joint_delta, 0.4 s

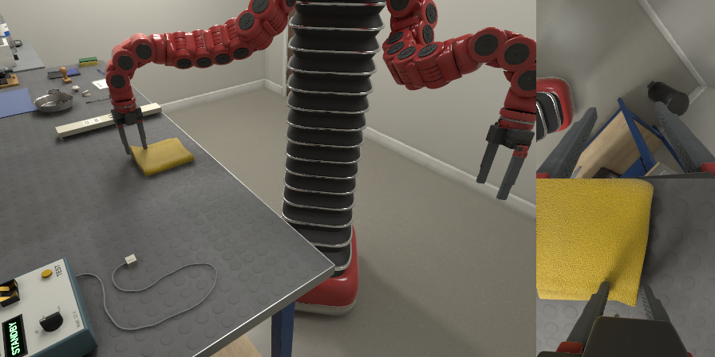R joints 24 13 27 12 41 -33 -102, 351 -612 935, 0 1 -100, 70 -71 0, 44. L joints 50 8 -31 26 -54 -39 -143, 543 369 1033, 24 -7 -97, 97 7 23, 80. Torso joints 873. Camera 1235 -33 1496, -80 -13 -58, -16 99 0

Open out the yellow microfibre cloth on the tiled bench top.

R495502495494483508493484 L500500500500500500501500
